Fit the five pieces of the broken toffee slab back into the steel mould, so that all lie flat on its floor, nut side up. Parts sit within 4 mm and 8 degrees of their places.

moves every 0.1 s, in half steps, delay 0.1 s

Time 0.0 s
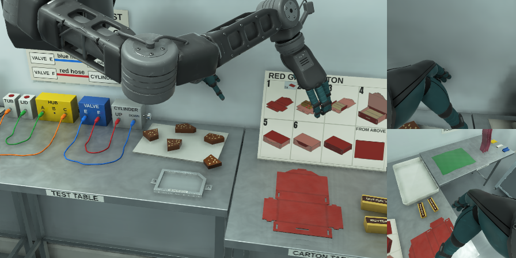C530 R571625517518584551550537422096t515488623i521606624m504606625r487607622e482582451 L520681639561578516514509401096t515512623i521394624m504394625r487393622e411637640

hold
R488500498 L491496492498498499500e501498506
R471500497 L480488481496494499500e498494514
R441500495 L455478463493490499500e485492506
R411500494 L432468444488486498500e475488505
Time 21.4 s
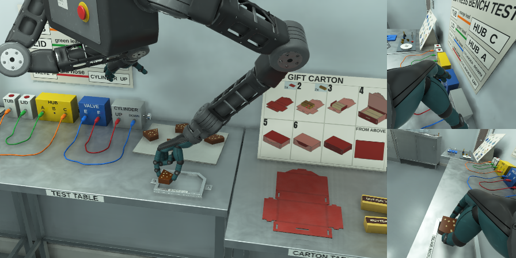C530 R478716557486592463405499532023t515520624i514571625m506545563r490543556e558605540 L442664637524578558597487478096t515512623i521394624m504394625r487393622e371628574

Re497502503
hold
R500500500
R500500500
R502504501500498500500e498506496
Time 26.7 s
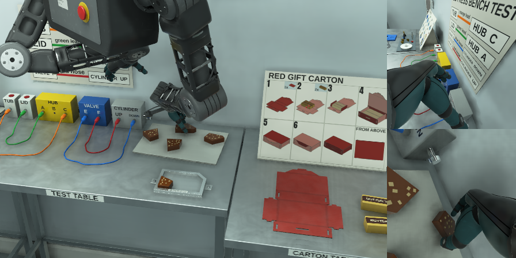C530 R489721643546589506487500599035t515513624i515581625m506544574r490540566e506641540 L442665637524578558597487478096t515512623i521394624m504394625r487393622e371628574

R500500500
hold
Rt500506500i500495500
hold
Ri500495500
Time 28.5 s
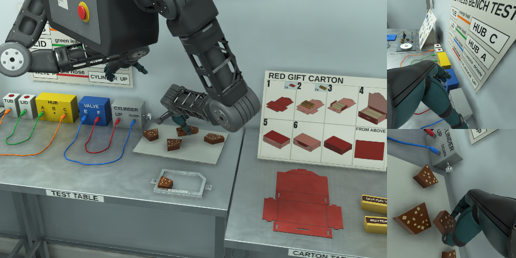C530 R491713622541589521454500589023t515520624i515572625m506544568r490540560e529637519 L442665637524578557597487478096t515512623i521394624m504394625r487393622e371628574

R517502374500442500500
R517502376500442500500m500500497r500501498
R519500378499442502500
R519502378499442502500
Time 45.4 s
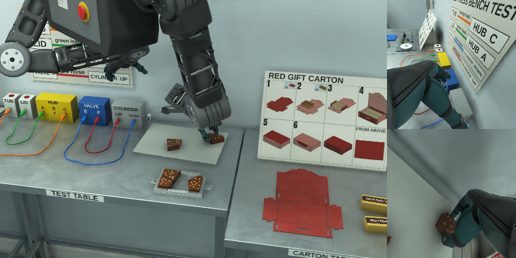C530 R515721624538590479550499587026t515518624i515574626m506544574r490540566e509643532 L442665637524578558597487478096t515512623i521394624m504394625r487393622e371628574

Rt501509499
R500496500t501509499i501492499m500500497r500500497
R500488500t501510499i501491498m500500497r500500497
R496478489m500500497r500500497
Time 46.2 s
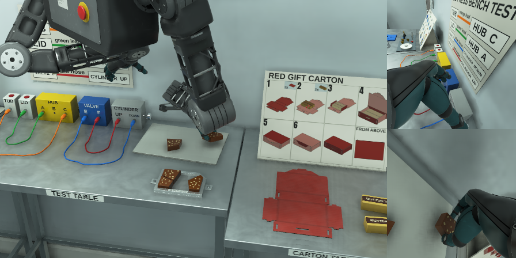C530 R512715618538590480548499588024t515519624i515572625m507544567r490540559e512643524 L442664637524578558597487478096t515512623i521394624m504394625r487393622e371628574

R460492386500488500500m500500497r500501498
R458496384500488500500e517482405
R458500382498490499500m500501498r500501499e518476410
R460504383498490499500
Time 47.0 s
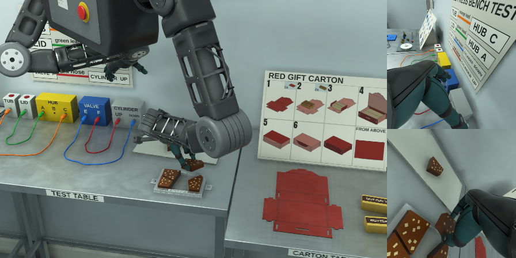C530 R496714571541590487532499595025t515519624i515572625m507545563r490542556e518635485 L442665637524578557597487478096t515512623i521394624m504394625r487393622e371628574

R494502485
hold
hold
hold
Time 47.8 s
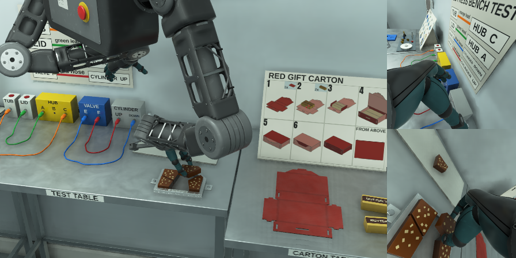C530 R494716567542590487531500595025t515519624i515572625m507545563r490542556e517634483 L442665637524578558597487478096t515512623i521394624m504394625r487393622e371628574

R502510501
R499514502
R496510499
R492506494e502500504
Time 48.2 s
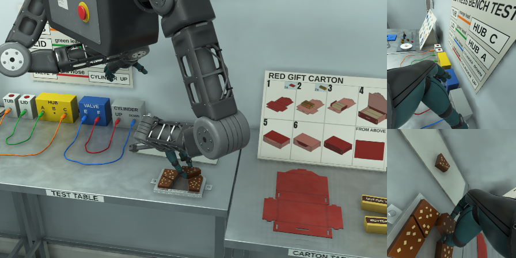C530 R494718567543589486531500595025t515519624i515572625m507545563r490542556e516635484 L442665637524578558597487478096t515512623i521394624m504394625r487393622e371628574

R494510492
R498514496
R500512500
R502506504
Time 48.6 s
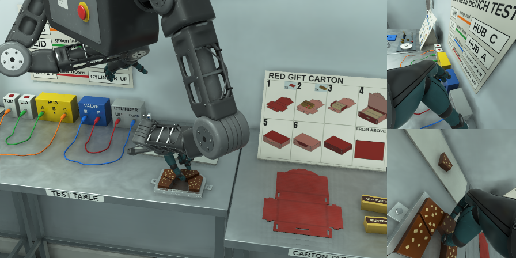C530 R493720566543589486531500595025t515519624i515572625m507545563r490542556e516635485 L442665637524578558597487478096t515512623i521394624m504394625r487393622e371628574

hold
R502502501
hold
hold
R500500500
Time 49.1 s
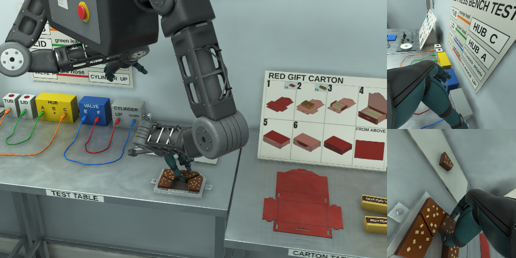C530 R493721566543589486531500595025t515519624i515572625m507545563r490542556e516636485 L442665637524578558597487478096t515512623i521394624m504394625r487393622e371628574

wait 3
R502502501t500506499i500495499
Rt500501500i500499500
Rt500498500i500502500
R502500501502500501500t500497500i500504500
R502490501t500496500i500505500
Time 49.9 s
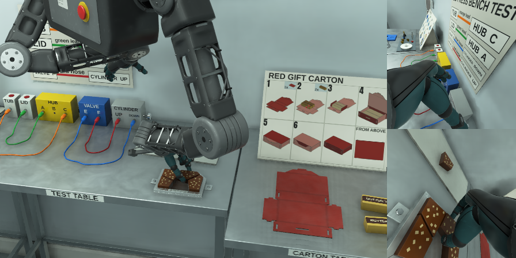C530 R493721567543589486531500595027t515516625i515573625m507545563r490542556e516636485 L442665637524578558597487478096t515512623i521394624m504394625r487393622e371628574

R500480503500502500500t500497500
R498470509499508504500t500499500i500503500m500499502r500499502
R495466522504518511500t500501500m500499506r500499505
R494476539510532519500m500498507r500499505
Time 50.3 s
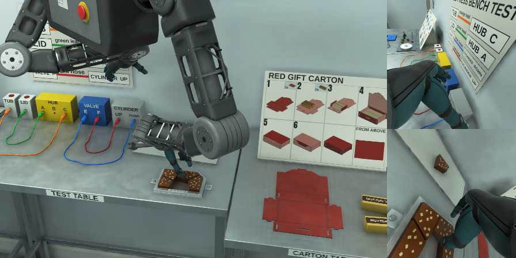C530 R493716568539591485535500594032t515514625i515577625m507544564r490542557e516635484 L442665637524578558597487478096t515512623i521394624m504394625r487393622e371628574

R489490551515544526500m500499507r500499506
R489496556518550528500m500500505r500499505
R491500558521550528500m500501504e464520530
R491500558525552526500e463518529
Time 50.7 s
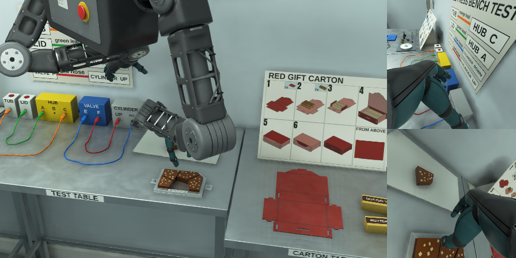C530 R490714579516598487564499577031t515515625i515578625m507543573r490540565e509639488 L442664637524578558597487478096t515512623i521394624m504394625r487393622e371628574

R490498559528552523500r500500501e456518528
R485500555530552520500e450516526
R485498555531552518500e447514529
R487494557532552514500e446510530
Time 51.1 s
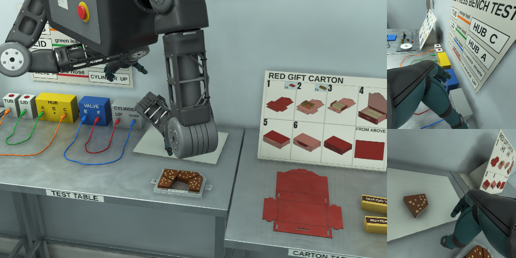C530 R486714592497600506589500546031t515515625i515578625m507544574r490540566e500643494 L442665637524578558597487478096t515512623i521394624m504394625r487393622e371628574

R485490555534552510500e443508533
R483490551533550507500
R483492548533546504500
R486492538526536501500
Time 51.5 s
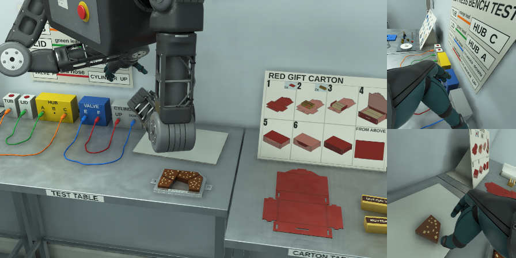C530 R483712605497595532600500509031t515515625i515578625m507544574r490540566e488644502 L442665637524578558597487478096t515512623i521394624m504394625r487393622e371628574

R491494526516524500500
R495498512508512499500
hold
hold
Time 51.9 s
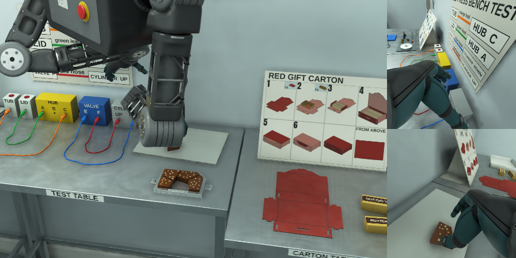C530 R481711611503591542600500493031t515515625i515578625m507544574r490540566e480645507 L442664637524578558597487478096t515512623i521394624m504394625r487393622e371628574

hold
R500506503t500494500i501506501
R501514506i501507501
R501524508
R499530510
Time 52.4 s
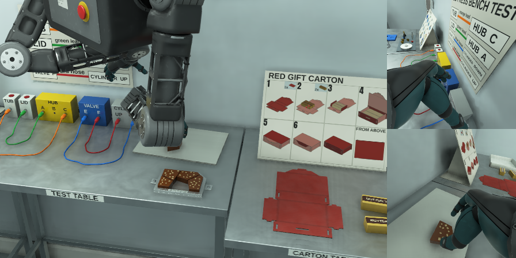C530 R481712611503591542600500494038t515511625i515583626m507544574r490540566e480645508 L442665637524578558597487478096t515512623i521394624m504394625r487393622e371628574

R498532512
R498530512
R499524504
R500516500
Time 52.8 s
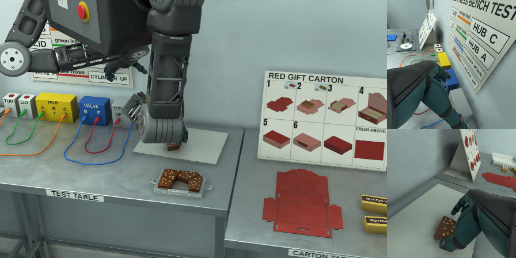C530 R481719613503591542600500494040t515509625i515585626m507544574r490540566e480645513 L442664637524578558597487478096t515512623i521394624m504394625r487393622e371628574

hold
R500502500
hold
hold
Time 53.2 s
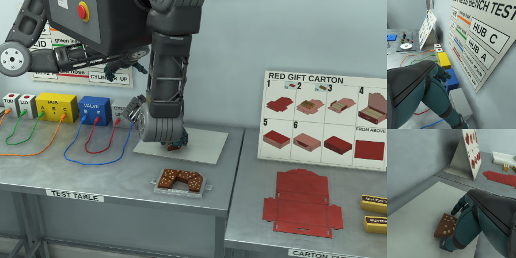C530 R481721613503591542600500494040t515509625i515585626m507544574r490540566e480645514 L442665637524578558597487478096t515512623i521394624m504394625r487393622e371628574

Rt500506500i500498500
hold
hold
Rt500504500i500497500
Rt500503500
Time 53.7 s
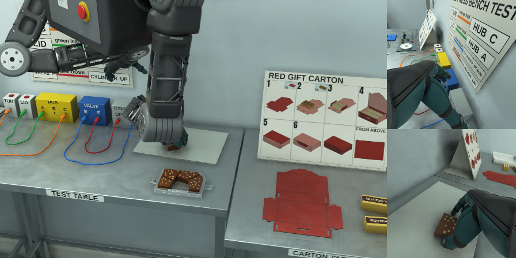C530 R481721613503591542600500494033t515515625i516583626m507544574r490540566e480645514 L442665637524578558597487478096t515512623i521394624m504394625r487393622e371628574

Rt500503500i500497500
Rt500503500i499495500
Rt500504500
Rt500504500i500494500
Rt500502499i500496499
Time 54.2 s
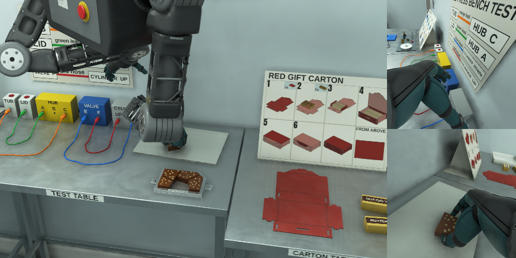C530 R481721613503591542600500494028t515518625i515578626m507544574r490540566e480645514 L442665637524578558597487478096t515512623i521394624m504394625r487393622e371628574

Rt500506499i501492499m500500498r500500498
Rt501509498i501491498m500500497r500500497
R500496500t501509499m500500497
R499488502t501510499i501491499m500500497r500500497
R501478493500496500500m500500497r500500497e513502482
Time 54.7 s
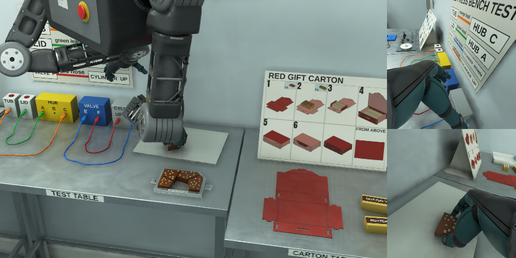C530 R481721613503591542600500494027t515518624i515576625m507544571r490540563e480645514 L442665637524578558597487478096t515512623i521394624m504394625r487393622e371628574

R504470477500486500500m500500497
R511472452500472500500m500500497r500500497
R513480428499456502500
R517486415500446500500m500500497r500501497
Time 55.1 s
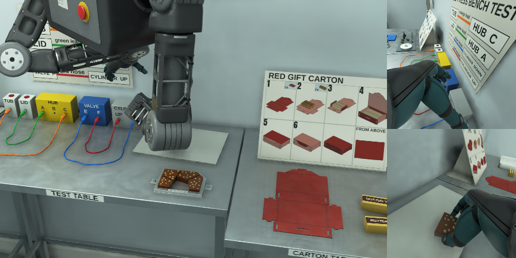C530 R482715606496591542600500509027t515519624i515577626m507544567r490540560e485645504 L442664637524578558597487478096t515512623i521394624m504394625r487393622e371628574

R519492409500440500500e610458396
R517498408500438500500m500500497r500501498e615444409
R519500406500440500500e609434422
R519502406502440501500m500501498r499501499e602428434
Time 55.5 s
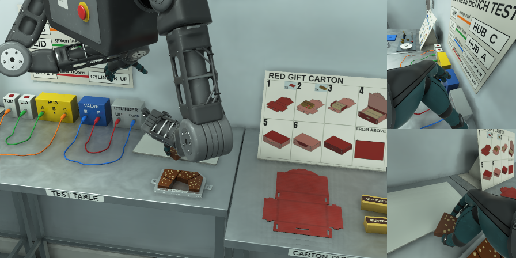C530 R485713586479591536586500552027t515519624i515577626m507544564r490541557e507636482 L442664637524578558597487478096t515512623i521394624m504394625r487393622e371628574

R519502409502440501500e593424448
R519502412500440500500
R517504415500442500500
R512506427499452502500
